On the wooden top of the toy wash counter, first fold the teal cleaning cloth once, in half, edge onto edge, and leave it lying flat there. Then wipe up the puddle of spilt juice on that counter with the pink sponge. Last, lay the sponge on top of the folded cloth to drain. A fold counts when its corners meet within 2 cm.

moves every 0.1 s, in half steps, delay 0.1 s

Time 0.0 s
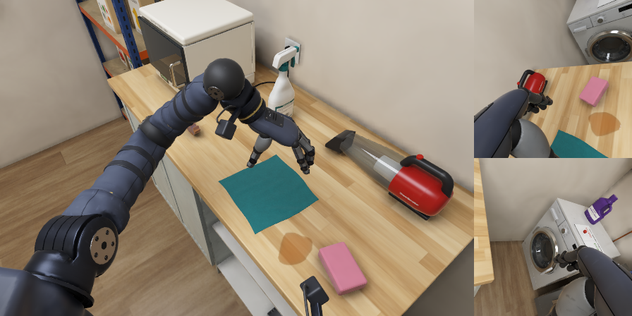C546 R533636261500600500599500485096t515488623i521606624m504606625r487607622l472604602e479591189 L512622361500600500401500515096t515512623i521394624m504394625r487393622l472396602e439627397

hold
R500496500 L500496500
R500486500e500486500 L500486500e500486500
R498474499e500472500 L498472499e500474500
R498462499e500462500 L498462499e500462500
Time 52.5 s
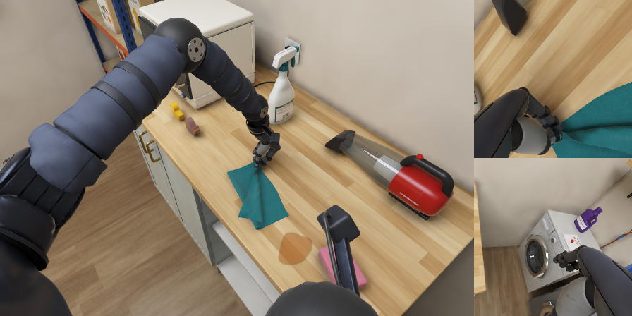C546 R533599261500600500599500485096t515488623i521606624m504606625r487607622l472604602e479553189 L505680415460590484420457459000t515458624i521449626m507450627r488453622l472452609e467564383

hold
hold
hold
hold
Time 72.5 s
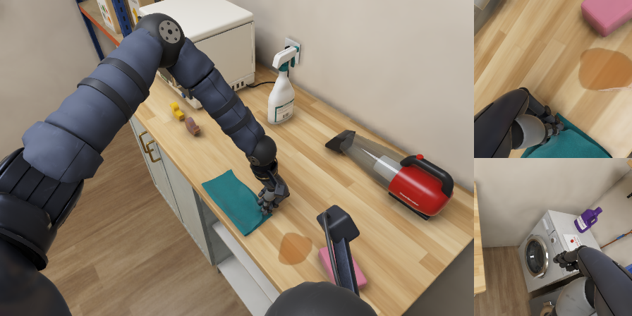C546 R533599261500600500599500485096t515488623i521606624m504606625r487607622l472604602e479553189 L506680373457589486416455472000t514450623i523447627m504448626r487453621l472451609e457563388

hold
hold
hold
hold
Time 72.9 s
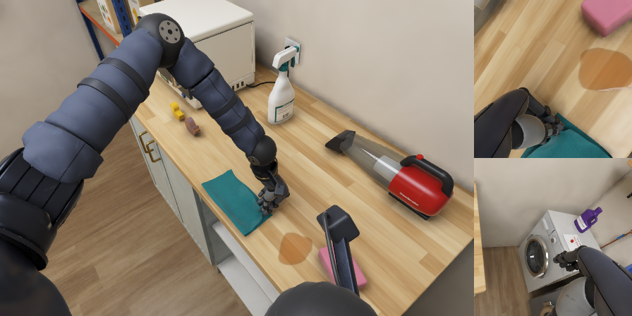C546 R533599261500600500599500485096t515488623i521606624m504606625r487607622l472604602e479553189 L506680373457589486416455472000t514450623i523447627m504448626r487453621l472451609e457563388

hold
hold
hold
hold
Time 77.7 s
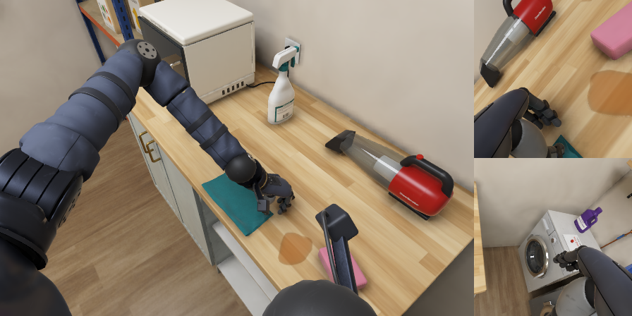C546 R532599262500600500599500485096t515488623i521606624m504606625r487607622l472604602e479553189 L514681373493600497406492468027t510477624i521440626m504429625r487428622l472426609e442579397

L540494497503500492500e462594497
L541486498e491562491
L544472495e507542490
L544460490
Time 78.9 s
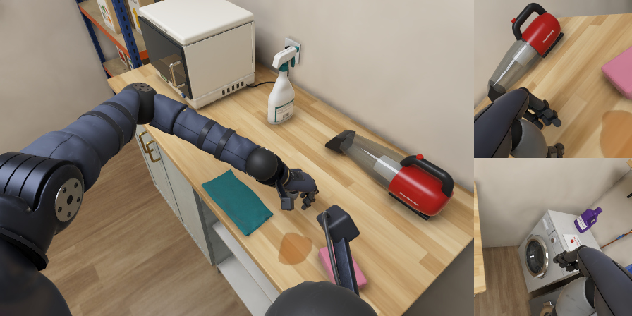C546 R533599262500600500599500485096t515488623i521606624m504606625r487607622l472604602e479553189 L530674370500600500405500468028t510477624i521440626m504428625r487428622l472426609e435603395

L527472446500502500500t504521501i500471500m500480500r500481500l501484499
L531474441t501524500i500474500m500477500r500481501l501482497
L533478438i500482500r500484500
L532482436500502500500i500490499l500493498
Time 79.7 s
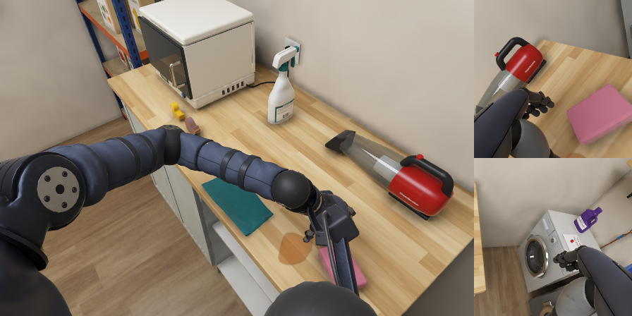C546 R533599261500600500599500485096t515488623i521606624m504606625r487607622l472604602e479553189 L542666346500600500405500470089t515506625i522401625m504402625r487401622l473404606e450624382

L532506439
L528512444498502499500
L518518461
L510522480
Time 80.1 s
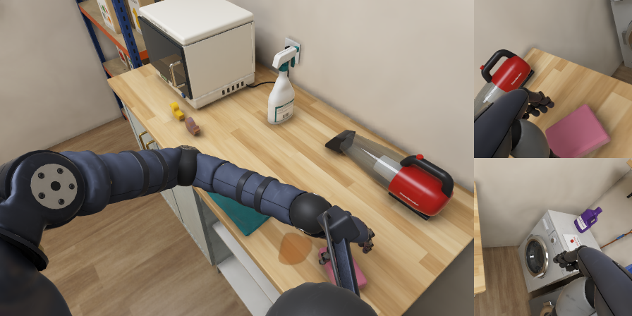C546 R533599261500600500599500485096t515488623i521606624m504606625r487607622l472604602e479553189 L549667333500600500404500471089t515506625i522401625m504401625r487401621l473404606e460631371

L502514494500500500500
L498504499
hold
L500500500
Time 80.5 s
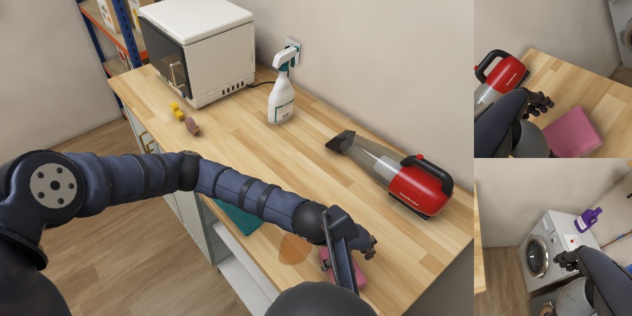C546 R533599262500600500599500485096t515488623i521606624m504606625r487607622l472604602e479553189 L551670330500600500404500471089t515506625i522401625m504401625r487401621l473404606e461632369

L500502500
L500514500
L500526500
L500532500
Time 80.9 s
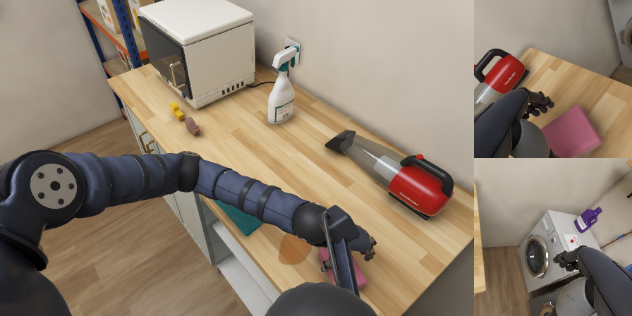C546 R533599261500600500599500485096t515488623i521606624m504606625r487607622l472604602e479553189 L551672330500600500404500471089t515506625i522401625m504401625r487401621l473404606e460633369

L500532500
L498530499
L498526499
L500514500
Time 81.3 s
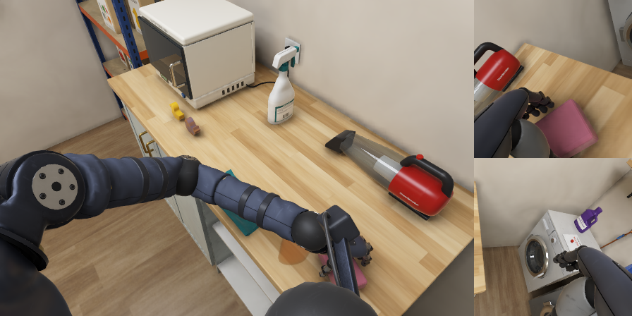C546 R533599261500600500599500485096t515488623i521606624m504606625r487607622l472604602e479553189 L551678330500600500404500471089t515506625i522401625m504401625r487401621l473404606e459635368

L500504500
hold
hold
Lt500497500i499505500m500504500r500505500l500505502
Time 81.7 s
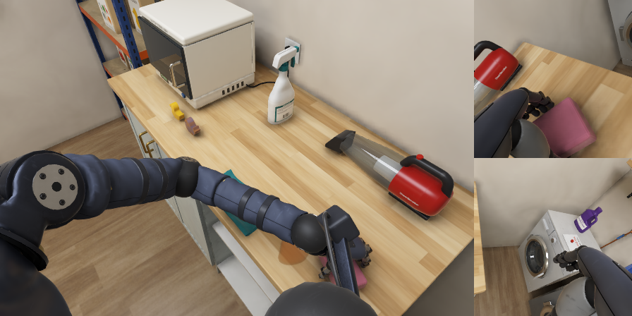C546 R533599261500600500599500485096t515488623i521606624m504606625r487607622l472604602e479553189 L551680330500600500404500471089t515506625i522401625m504401625r487401621l473404606e459636367

Lt500489500i499512500m500512500r500512500l500512503
Lt500489500i500512500r500512500l500512502
Lt500490500i500512500m500512500r500512500l500504500
Lt500490500i500505500m500505500r500505500
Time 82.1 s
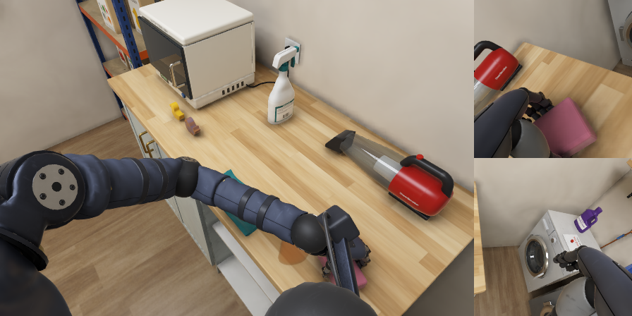C546 R533599261500600500599500485096t515488623i521606624m504606625r487607622l472604602e479553189 L551680330500600500404500471069t515496625i521412625m504412625r487412621l473417611e459636367

Li500505500m500505500r500505500l499500499
Lt500501500i500501500m500501500r500505500l500503500
Lt500488499i500508499m500505499r500506500l500505500
Lt501474497i500516499m500509499r500505500
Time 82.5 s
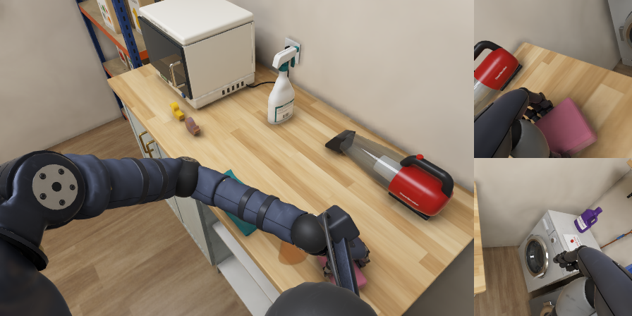C546 R533599261500600500599500485096t515488623i521606624m504606625r487607622l472604602e479553189 L551680330500600500404500471063t515494625i521416625m504416626r487418622l473417609e459636367

Lt502462493i500520497m500511498
Lt502466492i500519497m500512498r500507500l500505500
Lt501478494m500512498r500511500l500509500
Lt500490498i500511499m500510499r500512500l500510500
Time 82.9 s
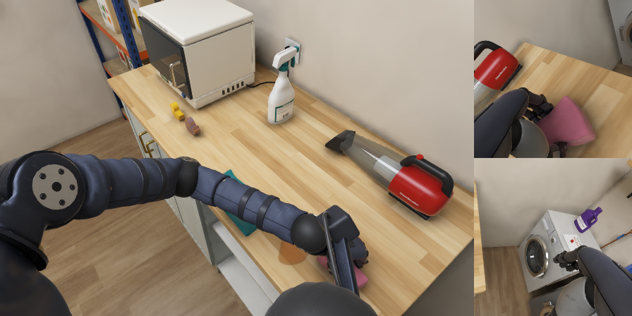C546 R533599261500600500599500485096t515488623i521606624m504606625r487607622l472604602e479553189 L551680330500600500404500471033t517473623i521427624m504424624r487422622l473422609e459636367

Lt499496500i500508500m500507500r501510500l500508500
Lt498498500i500506500r501508499l500506500
Lt498496500i500505500r501507499
L500494500t498495499r500506499l500503500e502492507
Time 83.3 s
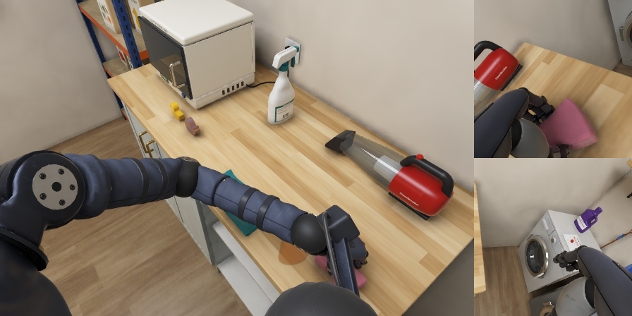C546 R533599261500600500599500485096t515488623i521606624m504606625r487607622l472604602e479553189 L551680330500600500404500471036t517480624i521429625m504428625r487430622l472431609e459636367

L497478500t498494499i500504499m500503500
L493462502t499494499i500503499l500502500
L474454506500496500500t499493499
L453454513500490500500t499493500
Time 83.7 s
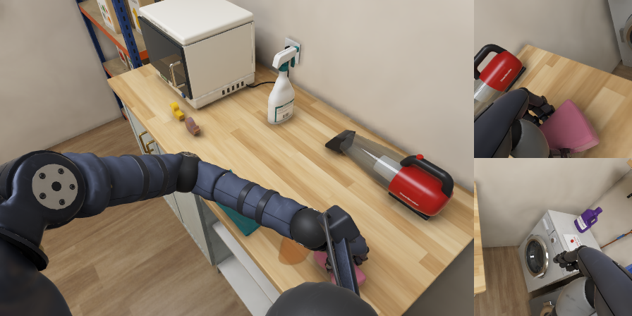C546 R533599261500600500599500485096t515488623i521606624m504606625r487607622l472604602e479553189 L550676330500600500404500471041t516486625i521429625m504429626r487433622l472433609e459634369

L438472517500486500500i500503500
L429490520500484500500m500502500
L425498522500484500500t498491499
L426502523502484501500
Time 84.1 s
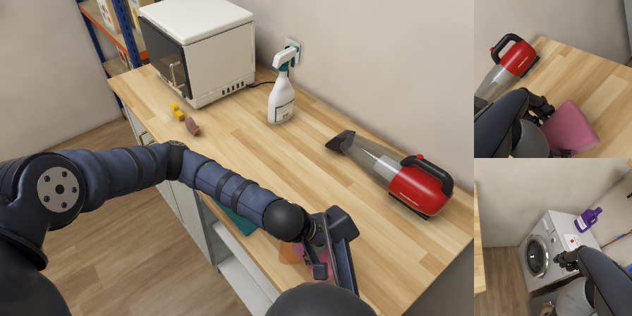C546 R533599261500600500599500485096t515488623i521606624m504606625r487607622l472604602e479553189 L537669334501600500407500462045t517488625i521428626m504429626r487433622l472434609e452631376

L427508521502482501500
L433518518500482500500t499491499e458484527
L452536512499484502500
L470550508500484503500
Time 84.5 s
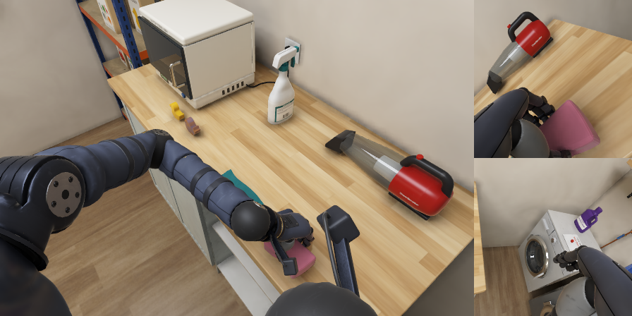C546 R533599261500600500599500485096t515488623i521606624m504606625r487607622l472604602e479553189 L522671338501600500413501450045t517489625i521428626m504429626r487433622l472434609e441627383

L486548502502486501500
L499534502500490500500
L511518508
L523506516
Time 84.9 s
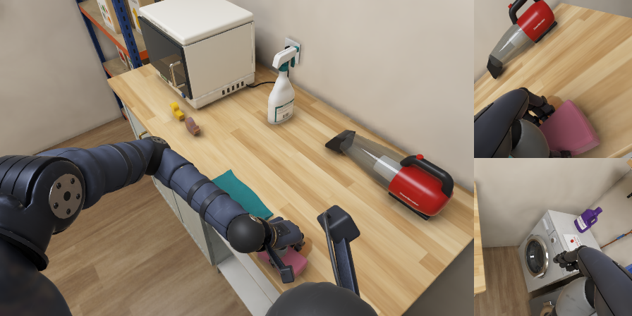C546 R533599261500600500599500485096t515488623i521606624m504606625r487607622l472604602e479553189 L518681340500600500419500441045t517489625i521428626m504429626r487433622l472434609e438631381

L531502522
L537502527
L539502528
L536502529
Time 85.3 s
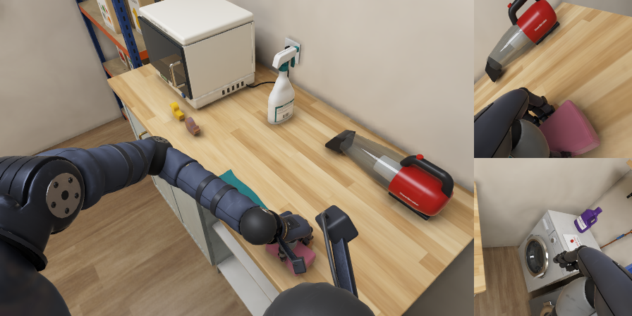C546 R532599261500600500599500485096t515488623i521606624m504606625r487607622l472604602e479553189 L525681344500600500419500442045t517490625i521429626m504430626r487433622l472434609e440631381

L536500526
L534502525
L534502525
L531502525
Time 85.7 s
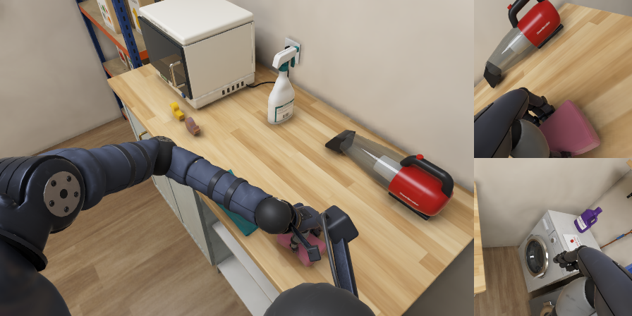C546 R532599261500600500599500485096t515488623i521606624m504606625r487607622l472604602e479553189 L531681349500600500419500442045t517490625i521429626m504430626r487433622l472434609e443631380

L521502523
L505502516
L486502499
L470502483
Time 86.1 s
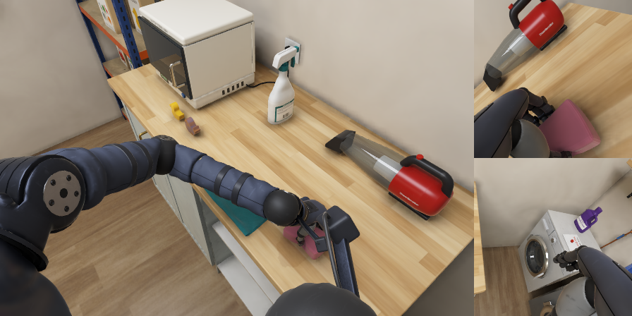C546 R533599261500600500599500485096t515488623i521606624m504606625r487607622l472604602e479553189 L536681354500600500419500442045t517490625i521429626m504430626r487433622l472434609e445630380

L463502476e487496508
L463502473
L461502472
L461502472
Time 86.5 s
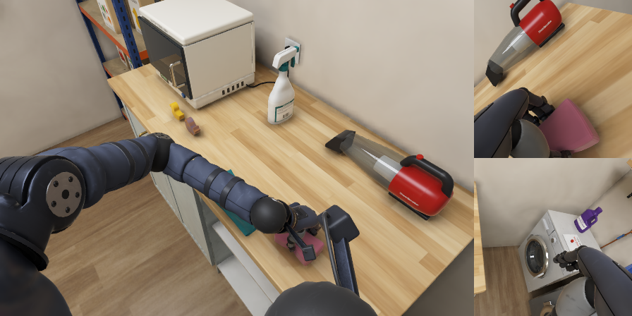C546 R533599261500600500599500485096t515488623i521606624m504606625r487607622l472604602e479553189 L528681349501600500419501442045t517489625i521428626m504430626r487433622l472434609e442629382

L461502472
L463502473
L467502474
L472502477
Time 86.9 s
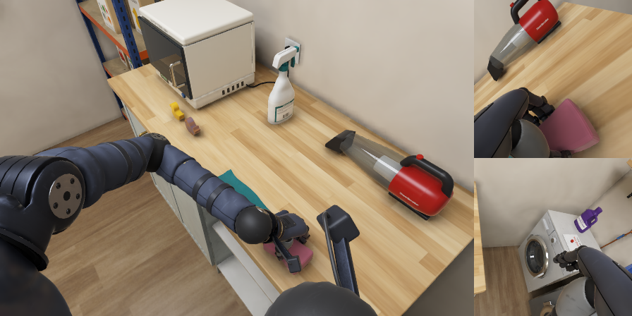C546 R533599261500600500599500485096t515488623i521606624m504606625r487607622l472604602e479553189 L521681344501600500419501442045t517489625i521428626m504430626r487433622l472434609e439630382

L484502488
L494502495
hold
hold
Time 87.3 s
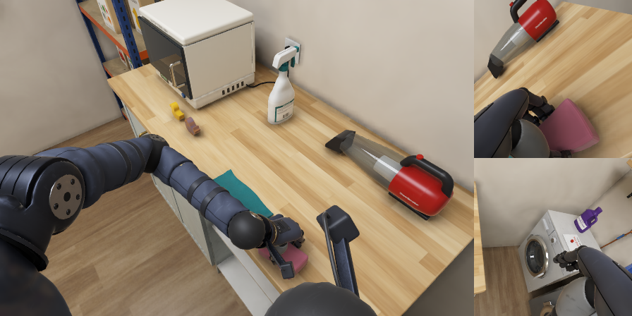C546 R533599261500600500599500485096t515488623i521606624m504606625r487607622l472604602e479553189 L518681342501600500419500442045t517489625i521428626m504430626r487433622l472434609e438630382

L498480499
L497458500
L493438510
L485430524
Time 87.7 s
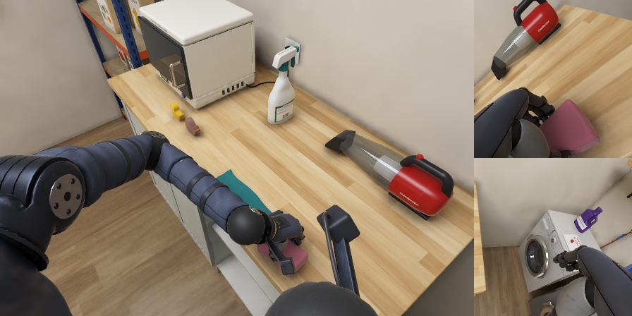C546 R533599261500600500599500485096t515488623i521606624m504606625r487607622l472604602e479553189 L518675342500600500419500442045t517489625i521428626m504430626r487433622l472434609e438629383

L470446545502498501500e479420549
L458468561e464388560
L462484556e473378550
L471494540e481402533
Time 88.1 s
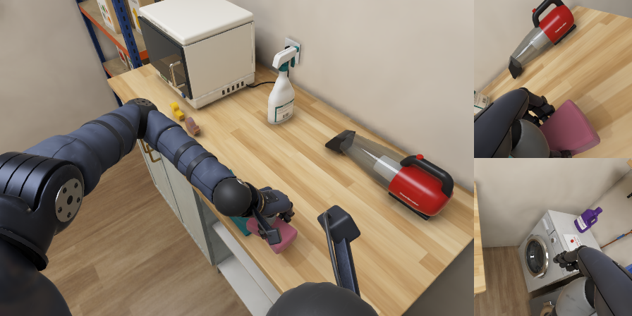C546 R533599262500600500599500485096t515488623i521606624m504606625r487607622l472604602e479553189 L511665352500600501419501441045t517489625i521428626m504430626r487433622l472434609e433612393

L479498529e470454518
L480500527e450510503
L472500539499500502500e420544494
L458498561e389550486
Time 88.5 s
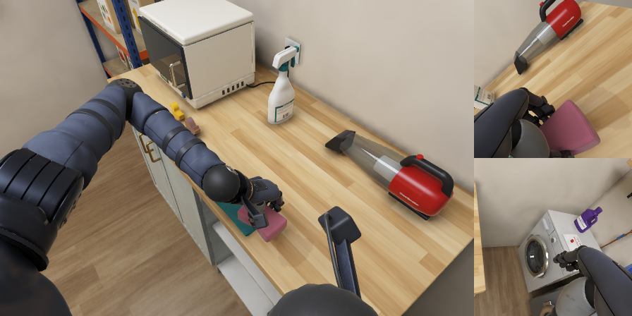C546 R533599261500600500599500485096t515488623i521606624m504606625r487607622l472604602e479553189 L506665359500600500419500441045t517489625i521428626m504430626r487433622l472434609e426601397

L447496576e377552472
L447496580e381562456
L451502573e397568445
L457514563e419562441
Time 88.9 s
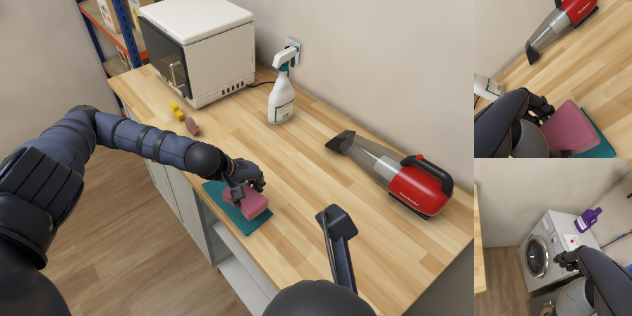C546 R532599262500600500599500485096t515488623i521606624m504606625r487607622l472604602e479553189 L494664376500600500419500441045t517489625i521428626m504430626r487433622l472434609e401613391

L467526548e444552447
L482534529e471540462
L492530511
hold
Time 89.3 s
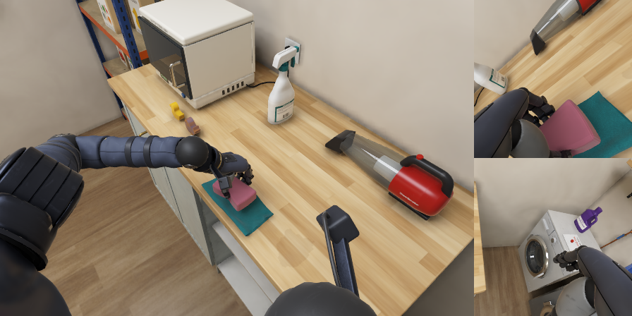C546 R533599261500600500599500485096t515488623i521606624m504606625r487607622l472604602e479553189 L488669384500600500419500441045t517489625i521428626m504430626r487433622l472434609e388625380

hold
hold
hold
L500510500
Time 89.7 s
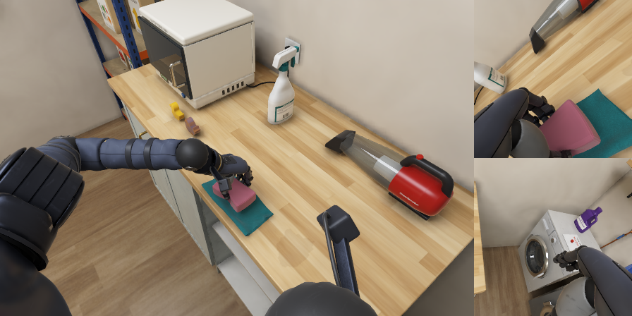C546 R533599261500600500599500485096t515488623i521606624m504606625r487607622l472604602e479553189 L488671385500600500419500441045t517489625i521428626m504429626r487433622l472434609e388626379

L500518500
L502520501
L500522500
L501522498501498498500
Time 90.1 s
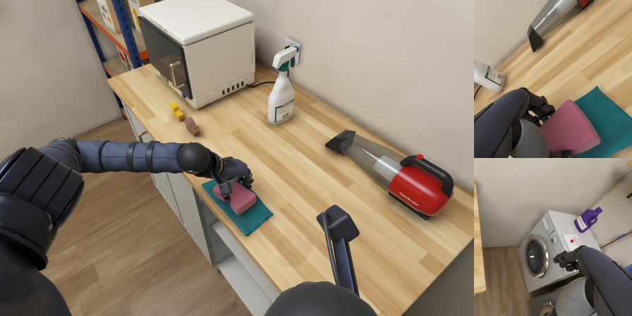C546 R533599262500600500599500485096t515488623i521606624m504606625r487607622l472604602e479553189 L488675385499600500419500441045t517489625i521428626m504429626r487433622l472434609e388627378

L501520498
hold
hold
L500500500
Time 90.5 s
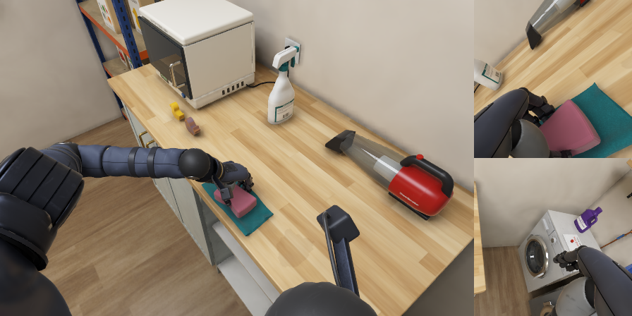C546 R533599261500600500599500485096t515488623i521606624m504606625r487607622l472604602e479553189 L488678385500600501420500440045t517489625i521428626m504430626r487433622l472434609e388629377

hold
Lt498491499i500502499m500501499
Lt498496500i500496500m500495500r500495501l499493501
Lt498506500i500485500m500484500r500486501l499480501
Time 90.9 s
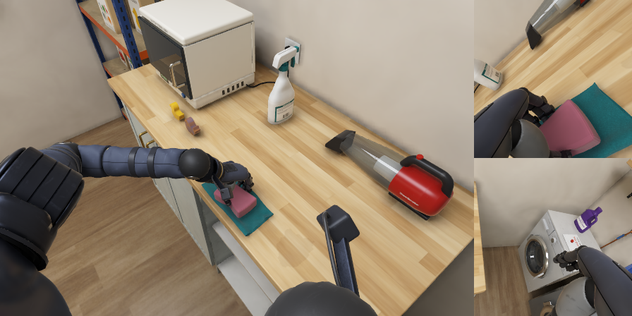C546 R533599261500600500599500485096t515488623i521606624m504606625r487607622l472604602e479553189 L488678385500600501420500440046t517489625i521428626m503429626r487433622l472434609e388629377

Lt498511500i500479500m501479500r501473499l497473498
Lt498511500i500481499m501481499r501477498l501481497
Lt499509499r501482497l502488496
Lt500504499i500497499r500494499l502495498
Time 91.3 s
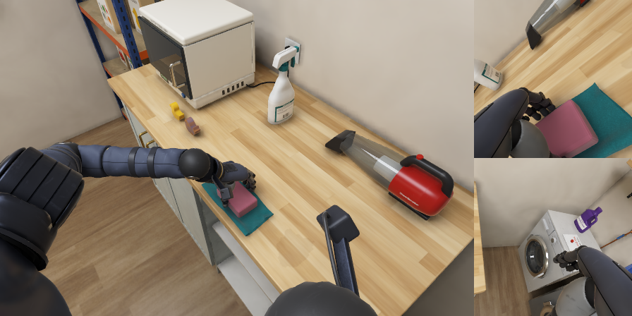C546 R533599261500600500599500485096t515488623i521606624m504606625r487607622l472604602e479553189 L488678385500600501420500440075t515499625i521408626m504409626r488409622l470409609e388629377

Lt500501500m500499500r500499500
Lt500499500i500501500r500502501
hold
hold
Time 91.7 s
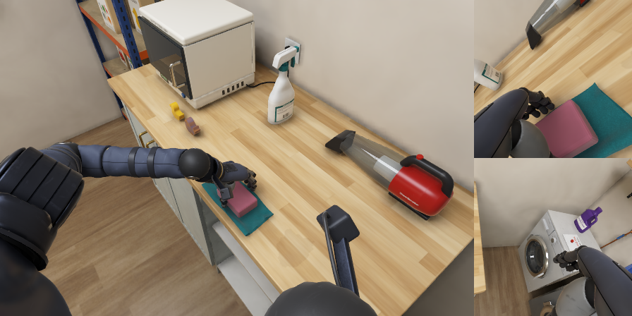C546 R533599261500600500599500485096t515488623i521606624m504606625r487607622l472604602e479553189 L488678385500600501420500440083t515502624i521405625m504404625r488404622l472404606e388629377

L500480500
L498458499
L497438500e500476517
L494426501e500472520
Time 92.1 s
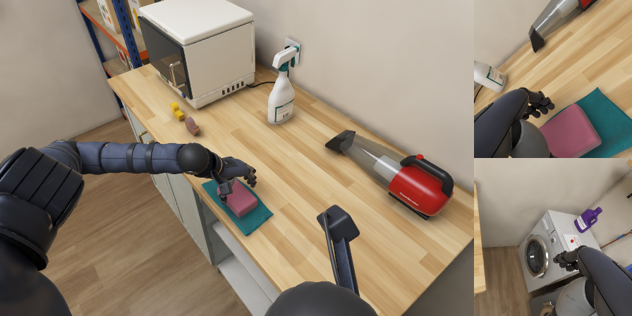C546 R533599262500600500599500485096t515488623i521606624m504606625r487607622l472604602e479553189 L488672385500600500420501440082t515502624i521405625m504404625r488404622l472404606e388627378

L485418504e493492502
L471418509e485508487
L455426511e474518474
L442438515e468520466
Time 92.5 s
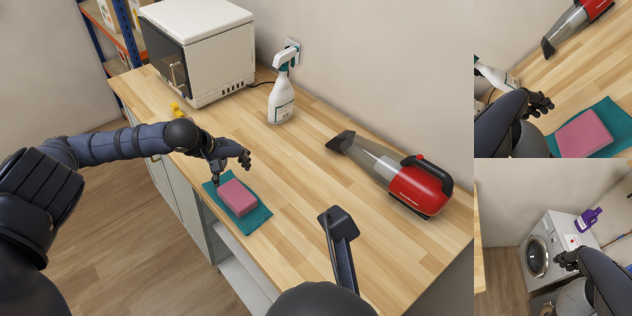C546 R533599261500600500599500485096t515488623i521606624m504606625r487607622l472604602e479553189 L484654386501600501420501440082t515502624i521405625m504404625r488404622l472404606e386625378

L445450514e470512470
L457464511e479510477
L477482508e492508487
hold
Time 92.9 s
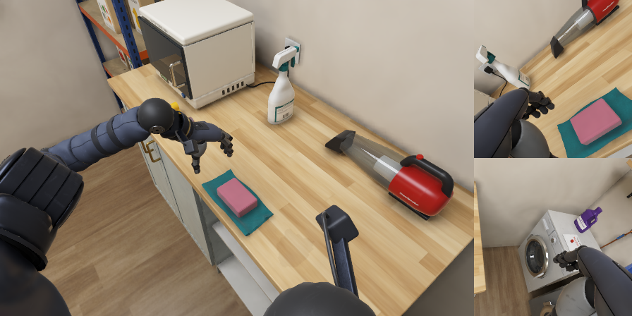C546 R532599261500600500599500485096t515488623i521606624m504606625r487607622l472604602e479553189 L473645389501600501420501440082t515502624i521405625m504404625r488404622l472404606e379629372

hold
hold
hold
hold
